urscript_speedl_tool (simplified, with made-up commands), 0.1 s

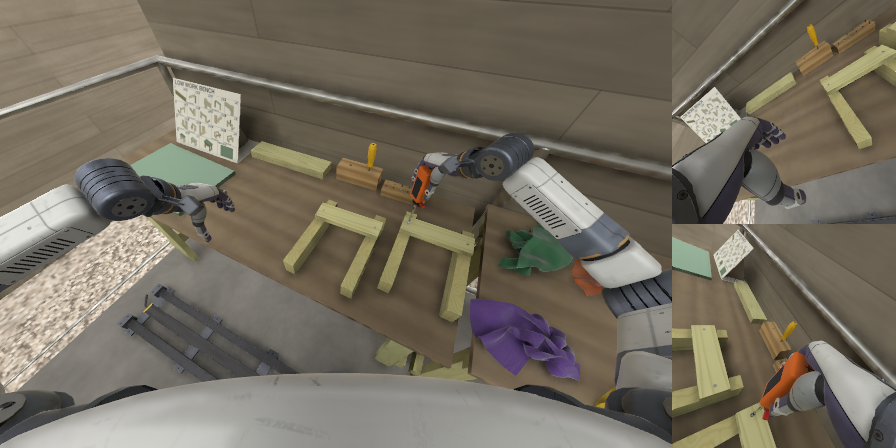R 239 433 476, -18 98 9, -31 -14 94, 39, tips 10 14 128, 20 69 129, 2 67 124, -10 42 58, -22 41 53. L -288 431 347, 0 100 0, -26 0 -97, 81, tips 15 1 124, 21 -95 125, 4 -95 126, -12 -96 122, -28 -97 106. Base. Head 0 52. Camera 685, 0 79 62, 100 0 0

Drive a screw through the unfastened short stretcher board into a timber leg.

right: speedl(in_tool([0.003, 0.000, 0.009, 0.00, 0.00, 0.00]), a=5)
right: rq_move(192)
right: set_thumb([0.000, 0.000, 0.000])
right: set_index([0.000, 0.000, 0.000])
right: set_middle([0.000, 0.000, 0.000])
right: set_ring([0.000, 0.000, 0.000])
right: set_little([0.000, 0.000, 0.000])
left: speedl(in_tool([0.000, 0.000, 0.000, 0.00, 0.00, 0.00]), a=5)
left: rq_move(39)
left: set_thumb([0.000, 0.000, 0.000])
left: set_index([0.000, 0.000, 0.000])
left: set_middle([0.000, 0.000, 0.000])
left: set_ring([0.000, 0.000, 0.000])
left: set_little([0.000, 0.000, 0.000])
set_base([0.000, 0.000, 0.00])
set_head([0.00, 0.00])
